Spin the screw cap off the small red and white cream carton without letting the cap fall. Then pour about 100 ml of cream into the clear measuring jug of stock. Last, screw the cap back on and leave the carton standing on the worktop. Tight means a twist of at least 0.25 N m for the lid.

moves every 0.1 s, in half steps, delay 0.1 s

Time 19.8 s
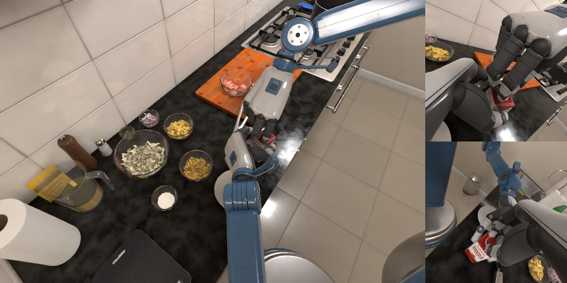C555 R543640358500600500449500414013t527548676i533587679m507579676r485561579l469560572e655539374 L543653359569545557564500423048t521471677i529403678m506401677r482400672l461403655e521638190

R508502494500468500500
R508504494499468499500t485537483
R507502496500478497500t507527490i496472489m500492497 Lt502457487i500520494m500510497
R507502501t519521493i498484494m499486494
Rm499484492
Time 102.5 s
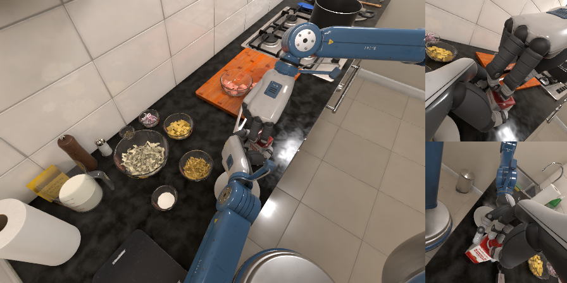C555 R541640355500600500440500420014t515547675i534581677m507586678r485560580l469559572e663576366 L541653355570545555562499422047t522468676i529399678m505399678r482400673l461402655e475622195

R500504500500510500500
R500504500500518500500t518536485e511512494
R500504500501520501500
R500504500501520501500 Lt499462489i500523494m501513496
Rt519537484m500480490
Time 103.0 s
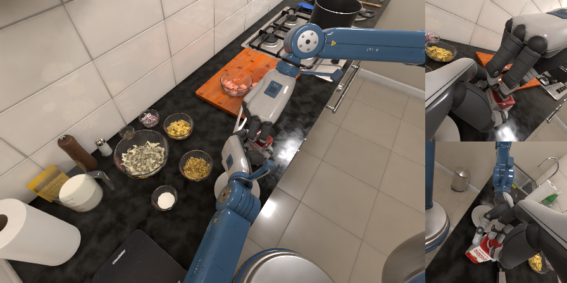C555 R541640355500600500433500426014t515547675i534581677m507586678r485560580l469559572e666577365 L541653355570545555562499422047t522468676i529399678m505399678r482399673l461402655e475622195

hold
hold
R500502500t510519494i498491497m500490496
R501502499t499500500i500499500m500500501
R504500498t499500500i500501500m500501500
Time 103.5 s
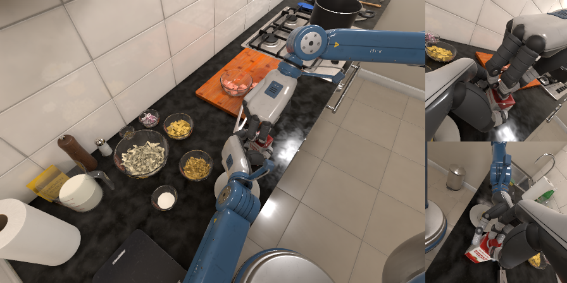C555 R541640355500600500431500428015t516547675i534582677m507585678r485560580l469559572e667577365 L541653355570545555562499422047t522468676i530399678m506399678r482399673l461402655e475622195

Rt500500499m500501500
R504498498t501500500i499501500m500501500
R504496498t501500500i499501500m500501500
R504492498500502500500t502496500i500505500m500505500r500500501l500500501
R504486498t505492501i500511500m501508500r501497504l500499502
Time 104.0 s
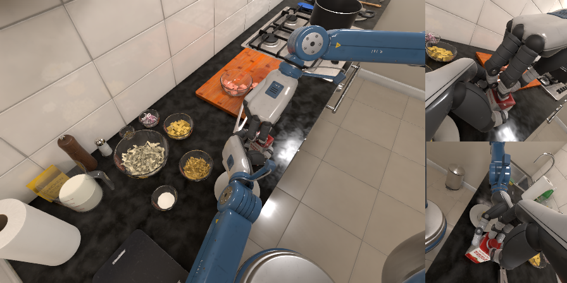C555 R541640355500600500430500428020t515544675i534585678m507587678r485560580l469559572e667577365 L542653355569545556563500422048t522468676i530400678m506399678r482400672l461402655e476623194

R504474498t505489501i500515500m501510500r500497509l501497507
R504466498t504490501i500513500m501511500r500499506l501498504
R504472498t502492501i500509501m501509500r500500504l501498507 Le518510498
Rm501506500r500500503l501499506 Le534518490
Ri500502500 Le543520489
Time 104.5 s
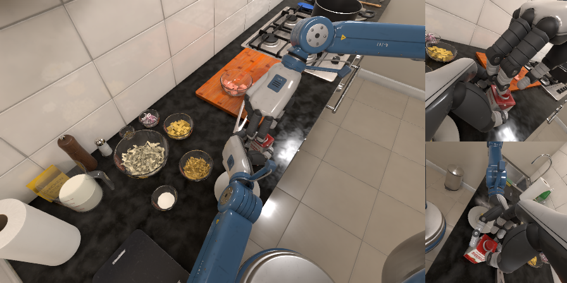C555 R542635355500600500430500429052t521530677i534604678m509603678r486558588l469556581e668574366 L542653355569545556563500422048t522469676i530400678m506400678r483400672l461402655e480624193

Rr500500503 Le542518490
Rr500500503l500500501 Le544518491
Rr500500503 Le544520491
Le545520493
L504500498e547518494
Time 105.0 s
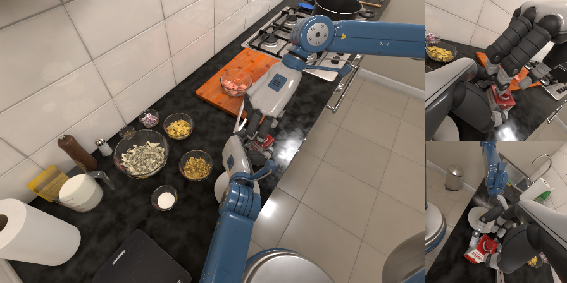C555 R542635355500600500430500429055t521528677i534605678m509605678r486557593l469555584e668574366 L541653355569545556563500422048t522469676i530400678m506400678r483400672l461402655e488628190

Le548516493
Le548516496
Le551518496
Le552518497
Le554516498
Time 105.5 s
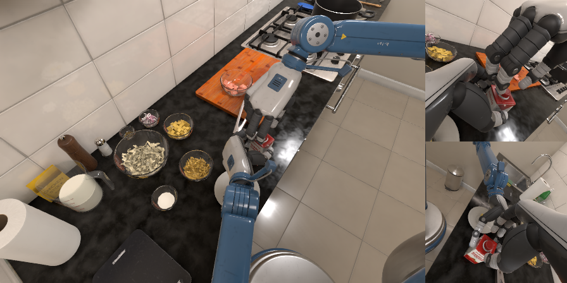C555 R542635355500600500430500429055t521528677i534605678m509605678r486557593l469555584e668574366 L542653355569545556563500422048t521469676i530400678m506400678r483400672l461402655e503632187

Le555516500
L503500497e557516501
Le558516502
Le561516505
Le565514506
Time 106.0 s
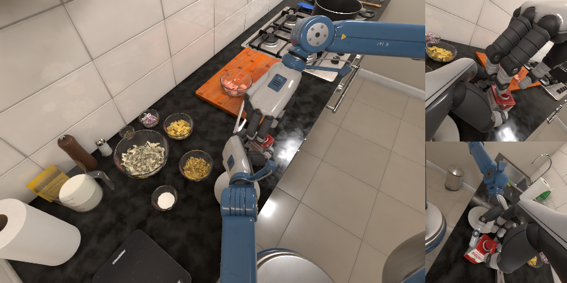C555 R542635355500600500430500429055t521528677i534605678m509605678r486557593l469555584e668574366 L541653355569545556563500422048t521469676i530400678m506400678r483400672l461402655e517635186

Le568514509
Le570512510
Le571512515
Lt501461489m500513496e574510517
R511484502500494500500 L503496497
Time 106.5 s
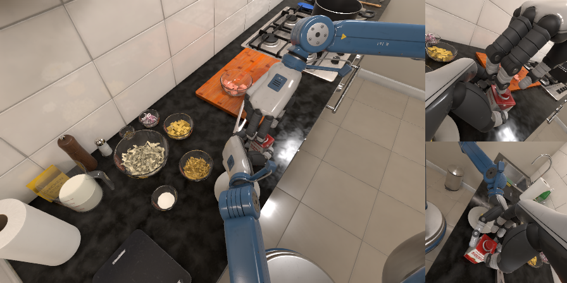C555 R542635355500600500430500429055t521528677i534605678m509605678r486557593l469555584e668574366 L541653355569545556563500422048t521469676i530400678m506400678r483400672l461402655e534638187

R524462509500488500500 L500490497
R543442521501482501500 L490478493e475500501
R562436528500474500500 L477464489e445496495
R578434537500468500500 L458454477e406484480
R585436541500464497500 L441448467500498500500e393472468
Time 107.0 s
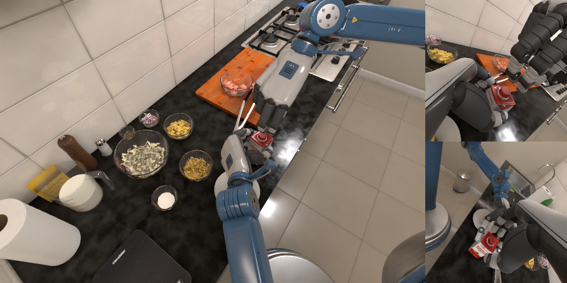C555 R549626359499600501439500421055t521528677i534605678m509605678r486557594l469555584e672569368 L539649354569545556563500423048t521469676i530400678m505400678r482400672l461402655e531637186

R582442538500464497500 L426450453
R570448533498468496500 L420456445501498499500
R555462524498476496500 L417462436
R536472517498484496500 L417468433500498500500
R520486508 L423474428500496500500
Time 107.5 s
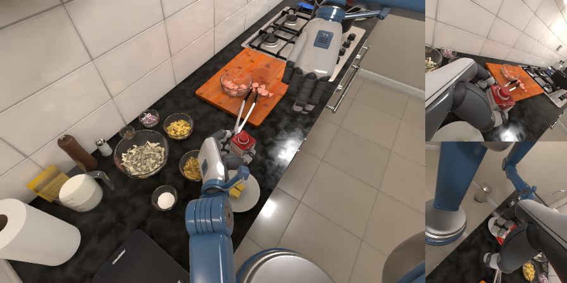C555 R568612368498600501464500407055t521528677i534605678m509605678r486557594l469555584e680560369 L519637341568545558565500424048t521469676i530400678m505400678r482400672l461402655e503622170

L430484423
L442492416e451402424
L453500410e478406424
L462508409501498501500e479398429
L469512413e475398439
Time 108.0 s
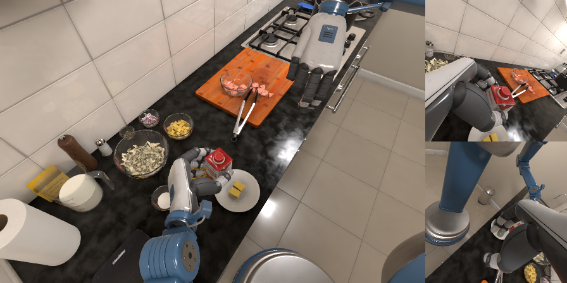C555 R569611369500600500466500406055t521528677i534605678m509605678r486557594l469555584e680560370 L502635321567546559566500425048t521469676i530400678m505400678r482400672l461402655e493597150

L472516419501498499500e507426449
L475526427e571486462
L478536436e621536476
L488544451e623558497
L495550465e588550508
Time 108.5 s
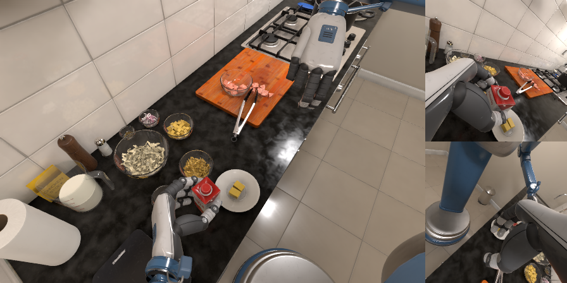C555 R569611369500600500466500406055t521528677i534605678m509605678r486557594l469555584e680560370 L495640304566545560568500426048t521469676i530400678m505400678r482400672l461402655e505590141

L498550479
L498544487
L500530492
R503498497 L503518494
L504508496
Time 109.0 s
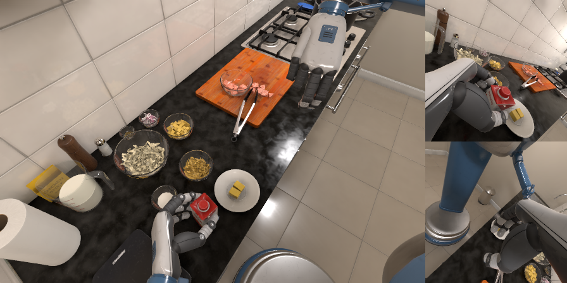C555 R569611369500600500466500406055t521528677i534605678m509605678r486557594l469555584e679560370 L494652299566545560567500426048t521469676i530400678m505400678r482400672l461402655e520599144

L504504496499500501500
L503502497
hold
Lt502461488m501513495
hold
